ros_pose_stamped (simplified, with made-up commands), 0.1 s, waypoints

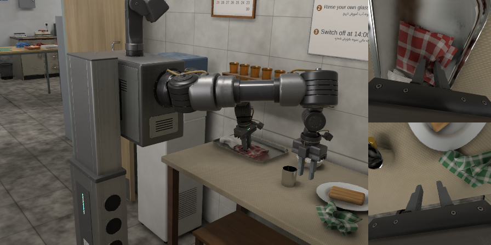R 467 -466 121, 0 0 -100, -1 -100 0, 32. L 676 -17 36, 25 0 -97, -97 1 -25, 20. Base. Camera -636 -1086 689, 61 73 -31, 77 -64 2
right_pose: {position: {x: 0.4673, y: -0.4655, z: 0.1210}, orientation: {x: -1.000, y: 0.005, z: 0.000, w: 0.000}}
right_gripper: {position: 0.0320}
left_pose: {position: {x: 0.6757, y: -0.0173, z: 0.0362}, orientation: {x: -0.698, y: 0.705, z: -0.088, w: 0.090}}
left_gripper: {position: 0.0199}
base: {forward: 0.0000, left: 0.0000, turn_left: 0.000}

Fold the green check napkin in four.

right_pose: {position: {x: 0.4671, y: -0.4657, z: 0.1209}, orientation: {x: -1.000, y: 0.005, z: 0.000, w: 0.000}}
left_pose: {position: {x: 0.6727, y: -0.0166, z: 0.0368}, orientation: {x: -0.698, y: 0.704, z: -0.090, w: 0.092}}
left_gripper: {position: 0.0236}
base: {forward: 0.0000, left: 0.0000, turn_left: 0.001}
